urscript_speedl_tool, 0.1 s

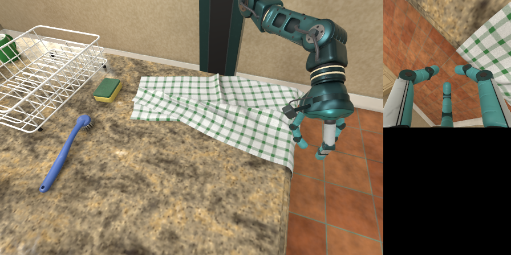R 287 420 261, 12 92 -37, 20 35 92, 38, tips 0 -28 152, 24 14 153, -24 14 153. Camera 498, -3 79 61, 100 4 0

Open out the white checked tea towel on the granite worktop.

speedl(in_tool([0.186, 0.038, -0.062, -0.26, 0.21, 0.59]), a=5)
rq_move(180)
set_thumb([0.000, 0.000, 0.000])
set_index([0.000, 0.000, 0.000])
set_middle([0.000, 0.000, 0.000])
